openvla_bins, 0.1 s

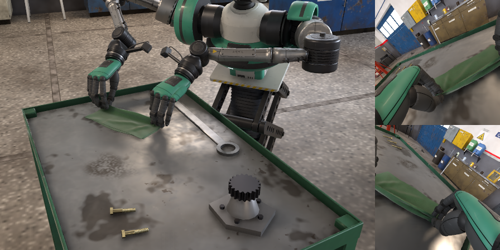R -240 -62 1152, -1 98 18, -50 15 -85, 0, tips 16 42 123, 21 56 125, 4 57 125, -13 53 122, -29 54 110. L -87 -14 1064, -27 91 32, 55 -13 83, 0, tips 14 -38 124, 19 -52 126, 4 -51 124, -13 -52 122, -28 -54 110. Camera 1357, -1 -88 -48

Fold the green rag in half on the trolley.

128 125 128 132 129 126 76 128 125 128 128 130 128 128 129 128 128 130 128 128 129 128 128 126 127 132 129 126 71 128 132 128 128 124 128 128 125 128 128 126 128 128 126 128
